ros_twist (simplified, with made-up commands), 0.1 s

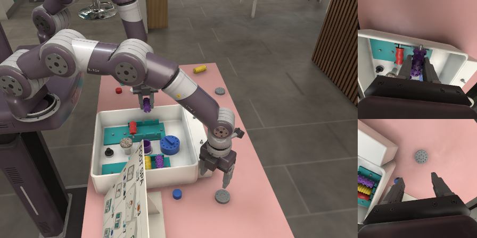R 566 -347 914, 0 0 -100, 71 -71 0, 70. L 373 31 920, 0 1 -100, 100 2 0, 30. Base. Camera 383 -887 1637, 10 75 -66, 99 -13 0

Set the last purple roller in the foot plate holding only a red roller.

right_twist: {linear: {x: 0.000, y: 0.000, z: 0.000}, angular: {x: 0.00, y: 0.00, z: 0.00}}
right_gripper: {position: 0.070}
left_twist: {linear: {x: 0.066, y: -0.091, z: -0.111}, angular: {x: 0.00, y: 0.00, z: 0.00}}
left_gripper: {position: 0.025}
cmd_vel: {linear: {x: 0.000, y: 0.000}, angular: {z: 0.00}}
